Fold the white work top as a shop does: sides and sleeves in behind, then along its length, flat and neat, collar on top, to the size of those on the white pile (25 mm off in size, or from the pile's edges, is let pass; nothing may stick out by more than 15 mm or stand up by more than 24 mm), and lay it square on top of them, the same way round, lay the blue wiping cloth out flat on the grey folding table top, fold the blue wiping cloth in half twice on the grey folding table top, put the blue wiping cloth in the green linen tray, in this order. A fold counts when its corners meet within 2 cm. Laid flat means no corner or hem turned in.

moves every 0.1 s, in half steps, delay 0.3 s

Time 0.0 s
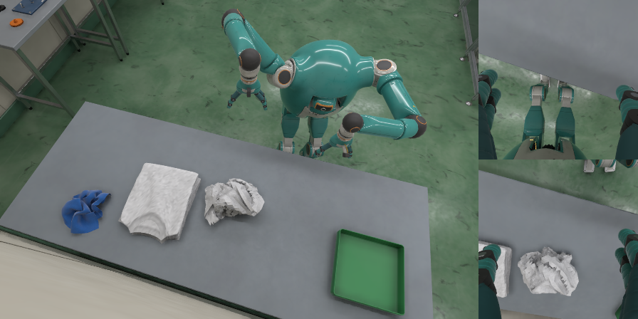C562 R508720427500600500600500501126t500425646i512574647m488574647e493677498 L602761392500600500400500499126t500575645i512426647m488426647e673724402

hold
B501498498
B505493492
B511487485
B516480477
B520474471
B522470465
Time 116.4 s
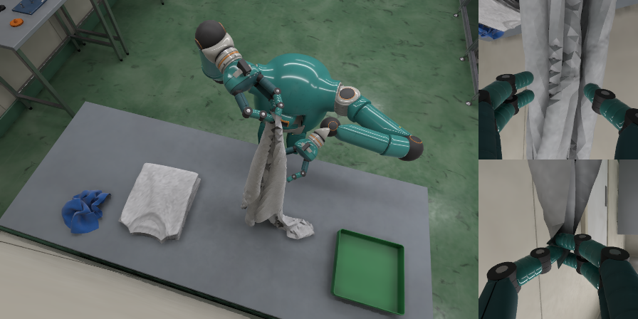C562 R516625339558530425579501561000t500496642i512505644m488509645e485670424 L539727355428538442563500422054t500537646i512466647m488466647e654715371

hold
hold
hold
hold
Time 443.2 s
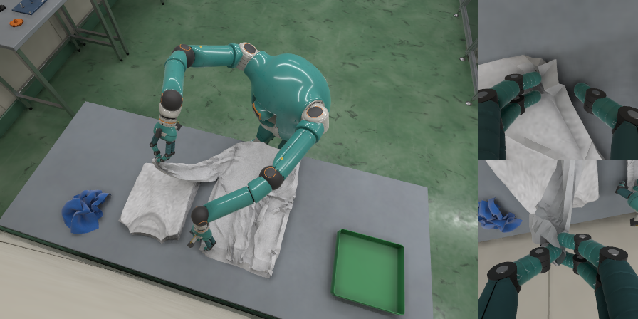C562 R424728370469581450586501449000t500495643i512506646m488505645e442698472 L459804306494598479418507557036t500526645i512474646m488473646e529737352

Lt500502501i500501501m500501501
Lt500496499i500503500m500503500
Lt500491498i500506499m500507499
Lt500501500i500500501m500501500
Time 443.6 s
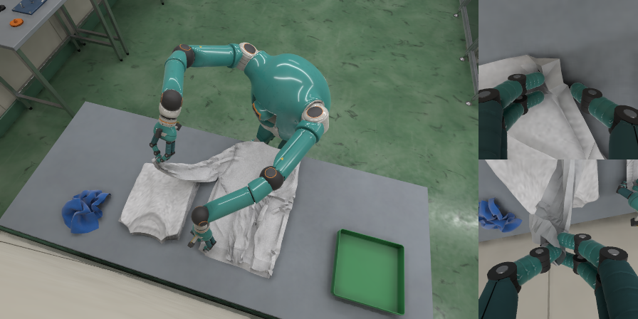C562 R424728370469581450586501449000t500495643i512506646m488505645e442698472 L460804306494598479418507557027t500521645i512478646m488477646e529736352

L502500499t500498500i500503500m500503500
Lt500493498i500507498m500507498
Lt500487495i500512496m500511497
Lt500489496i500510497
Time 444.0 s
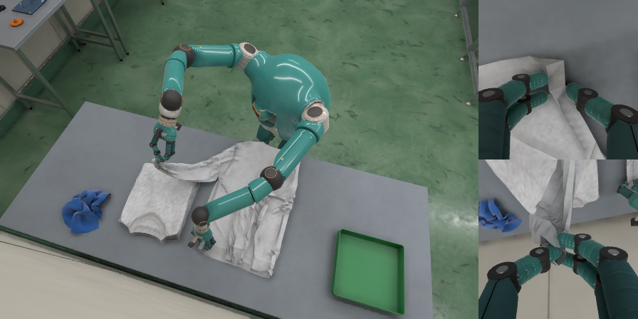C562 R424728370469581450586501449000t500495643i512506646m488505645e442698472 L460804306494598479418507557021t500518644i512480646m488481646e530736352

Lt500493498i500507498m500507498
L502500499t500495499i500505499m500505499
Li500505499m500505499
Lt500495499i500506499
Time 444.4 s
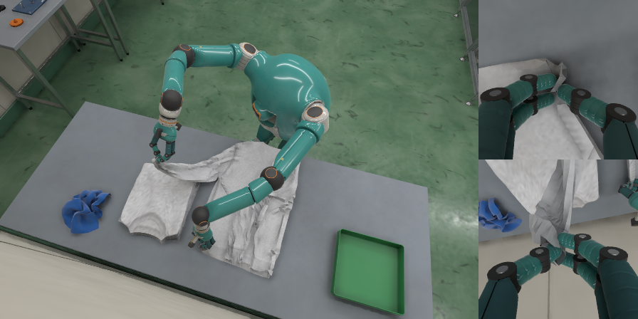C562 R424728370469581450586501449000t500495643i512506646m488505645e442698472 L460804306494598479418507557000t500507640i512491643m488490644e530736352

Lt500494498i500506498m500506498
L502500499i500506498
Lt500493498i500507498m500507498
hold
Lt500493497i500508497
Lt500493497i500508497m500508497
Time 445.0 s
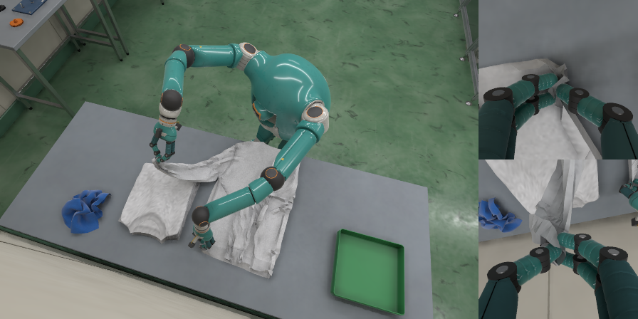C562 R424728370469581450586501449000t500495643i512506646m488505645e442698472 L460804306494598479418507557000t500506642i512491645m488491644e530736351

Lt500492497i500508497
hold
Lm500508497
Lt500492496i500509496m500509497
R496508501500502500500
R486522500498506501500
R473542499498510501500
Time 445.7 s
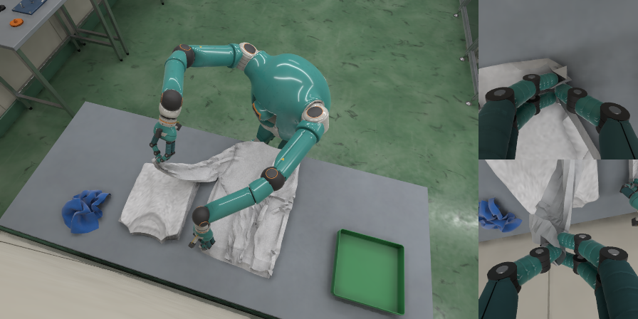C562 R424728370469581450586501449000t500495643i512506646m488505645e442698472 L460804306494598479418507557000t500505643i512492645m488491645e530736351

R460562498498514501500
R454576497498518501500
R454578497498518501500
R454576497496518501500
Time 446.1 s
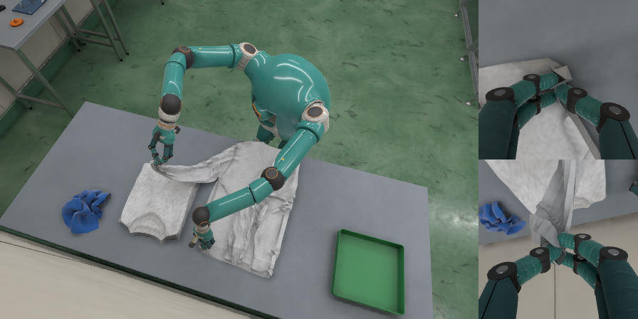C562 R420734370466581451583501444000t500495643i512506646m488505645e441700472 L460804306494598479418507557000t500505643i512492645m488492646e530736351

R453576498496518501500
R454578500497516502500
R456580499499512503500
R456578499498508501500
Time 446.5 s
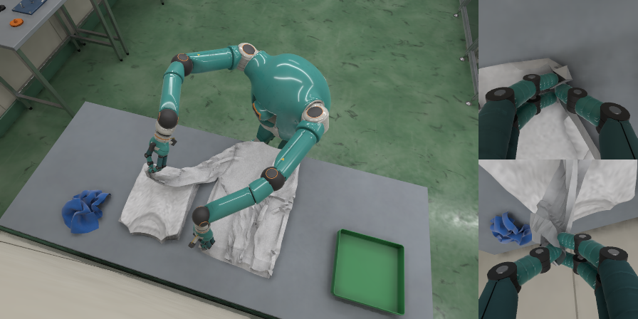C562 R410751369460579455575500433000t500495643i512506646m488505645e439708471 L460804306494598479418507557000t500505643i512492645m488492646e530736351

R455576501497506502500
R455578501498504504500
R454578500498504504500
R458570499498506501500e504538485
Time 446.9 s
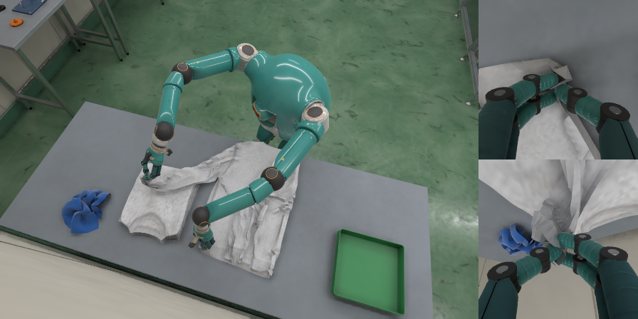C562 R400768369455578457569500427000t500495643i512506646m488505645e438718468 L460804306494598479418507557000t500505643i512492645m488492646e530736351

R469556501498504501500 Le498496501
R479534502
R490510499
R498510501500502500500
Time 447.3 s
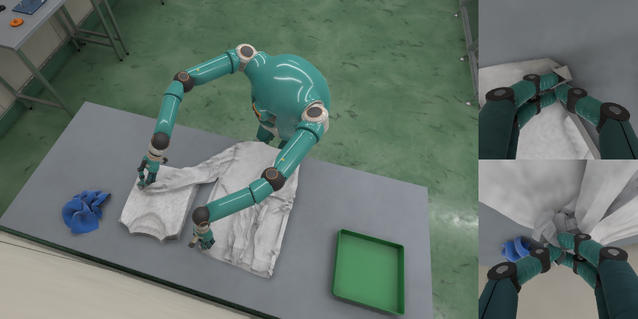C562 R390784369453577458566500425000t500495643i512506646m488505645e438727466 L460804306494598479418507557000t500505643i512492645m488492645e531736351

hold
hold
hold
Rt500508496i500492496m500493497
